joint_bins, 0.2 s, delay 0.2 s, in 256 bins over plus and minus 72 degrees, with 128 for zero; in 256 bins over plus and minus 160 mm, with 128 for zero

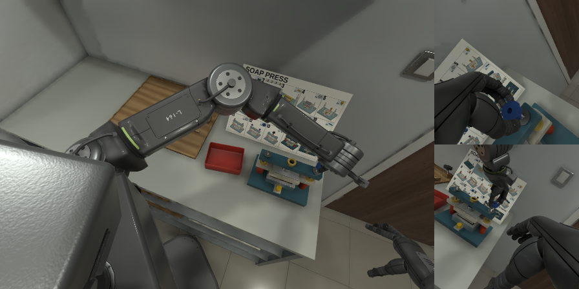R joints 62 54 -47 98 94 -68 -4, 543 -189 250, -10 26 -96, 72 68 12, 81, tips 13 -10 103, 18 89 104, 3 90 105, -11 90 102, -24 88 86. L joints 106 7 -119 72 75 -70 96, 642 33 195, -1 0 -100, -90 -43 0, 25, tips 12 -21 104, 21 -59 105, 5 -59 105, -8 -36 47, -18 -35 43. Torso joints 788. Base. Camera 187 -57 753, 29 47 -83, 88 -47 4

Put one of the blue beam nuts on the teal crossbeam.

128 128 128 128 128 128 128 255 128 128 128 128 128 128 128 128 128 128 128 128 128 128 128 128 128 128 128 128 128 128 35 128 128 128 128 128 128 128 128 128 128 128 128 128 128 128 128 128 128 128
